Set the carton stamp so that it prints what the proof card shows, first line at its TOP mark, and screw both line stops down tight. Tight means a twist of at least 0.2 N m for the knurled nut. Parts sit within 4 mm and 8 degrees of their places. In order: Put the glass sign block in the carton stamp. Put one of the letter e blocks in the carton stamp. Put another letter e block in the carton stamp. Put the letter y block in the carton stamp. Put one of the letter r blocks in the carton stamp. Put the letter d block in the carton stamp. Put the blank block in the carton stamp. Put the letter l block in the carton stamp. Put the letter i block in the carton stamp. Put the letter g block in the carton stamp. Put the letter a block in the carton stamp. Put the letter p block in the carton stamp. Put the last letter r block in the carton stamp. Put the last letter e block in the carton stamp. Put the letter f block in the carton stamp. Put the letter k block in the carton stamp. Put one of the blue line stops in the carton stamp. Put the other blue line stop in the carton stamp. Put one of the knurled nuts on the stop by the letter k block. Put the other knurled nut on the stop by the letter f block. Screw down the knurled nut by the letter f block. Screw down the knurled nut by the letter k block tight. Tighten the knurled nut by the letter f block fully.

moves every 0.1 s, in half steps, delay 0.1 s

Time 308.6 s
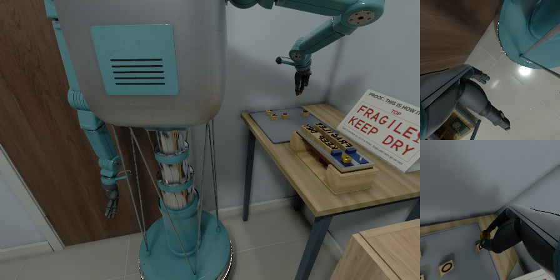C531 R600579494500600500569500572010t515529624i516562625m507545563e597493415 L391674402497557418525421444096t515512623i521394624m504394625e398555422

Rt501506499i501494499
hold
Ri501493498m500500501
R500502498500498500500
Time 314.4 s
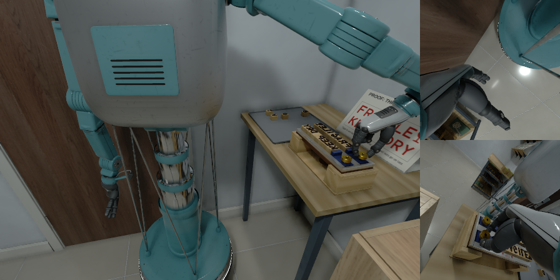C531 R604583376493600500400493507010t515529624i515563625m507545563e570509369 L391674402497557418525421444096t515512623i521394624m504394625e397555420

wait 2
R500500500
hold
R500500500500508500500
R500500500502518500500
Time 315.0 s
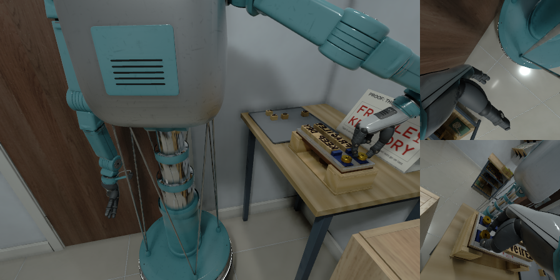C531 R604583376493600500401493507010t515529624i515563625m507545563e570509369 L391674402497557418525421444096t515512623i521394624m504394625e397555420

R502500500502528500500
R502502500500534500500
R502502500500538500500
R500500500500540500500
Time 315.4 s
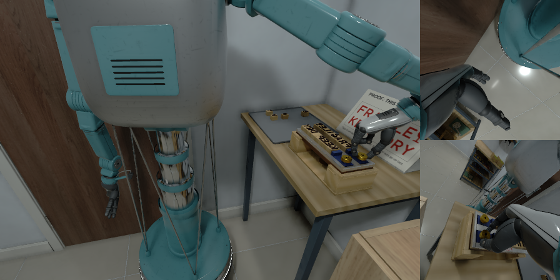C531 R605584376493600502404493529010t515529624i515564625m507545563e569511369 L391674402497557418525421444096t515512623i521394624m504394625e397555420

R500500498500538500500t502506498
R500500498500538500500
R500500498500538500500
R500498498500540500500
